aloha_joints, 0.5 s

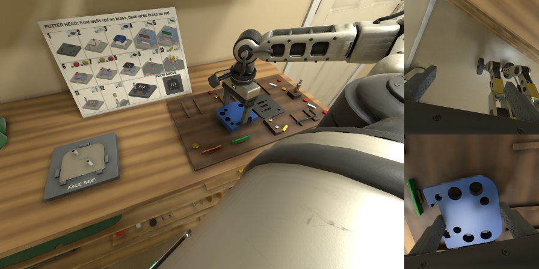R joints 87 93 -100 118 -96 79 -52, 317 -417 51, 0 0 -100, 98 -22 0, 86. L joints 104 83 -80 125 -75 109 -140, 311 341 224, 0 0 -100, -7 -100 0, 110. Torso joints 417. Base. Head -44 51. Camera 95 -53 434, 46 -43 -78, -69 -72 0
[1.818, 1.455, -1.402, 2.174, -1.302, 1.894, -2.445, 1.00, 1.523, 1.623, -1.741, 2.058, -1.669, 1.380, -0.908, 0.78, 0.417, 0.000, 0.000, 0.000, -0.762, 0.890]

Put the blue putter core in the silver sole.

[1.784, 1.458, -1.373, 2.178, -1.308, 1.891, -2.445, 1.00, 1.640, 1.416, -1.754, 2.107, -1.619, 1.465, -0.619, 0.69, 0.419, 0.000, 0.000, 0.000, -0.759, 0.889]
